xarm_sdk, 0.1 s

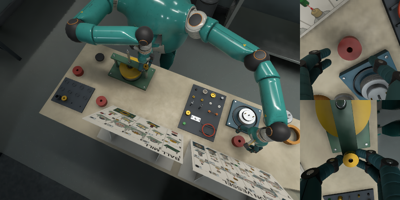R 336 68 144, -1 -1 -100, -99 13 1, 21, tips 0 -19 146, 12 19 146, -12 18 146. L 480 660 66, 0 0 -100, -59 -81 0, 73, tips 0 45 145, 12 -45 146, -12 -45 146. Base. Camera 756 271 917, -31 -13 -94, -39 92 0
right.set_servo_cartesian([336.1, 67.6, 143.5, 179.3, -0.7, -97.5])
right.set_gripper_position(140)
right.move_thumb(0.0, -19.4, 145.6)
right.move_index(11.5, 18.9, 146.5)
right.move_middle(-11.5, 18.1, 146.4)
left.set_servo_cartesian([479.6, 659.8, 65.7, 179.9, 0.1, -36.1])
left.set_gripper_position(492)
left.move_thumb(0.0, 45.4, 145.1)
left.move_index(11.5, -44.8, 146.3)
left.move_middle(-11.5, -44.7, 146.3)
base.move(0.0, 0.0, 0.0)

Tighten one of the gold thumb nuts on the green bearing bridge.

right.set_servo_cartesian([336.0, 67.7, 143.6, 179.3, -0.7, -98.5])
right.set_gripper_position(39)
right.move_thumb(0.0, -12.5, 143.5)
right.move_index(11.5, 13.9, 144.8)
right.move_middle(-11.5, 13.3, 145.1)
left.set_gripper_position(496)
left.move_thumb(0.0, 45.2, 145.2)
left.move_index(11.5, -45.1, 146.3)
left.move_middle(-11.5, -45.0, 146.3)
base.move(0.0, -0.1, 0.0)
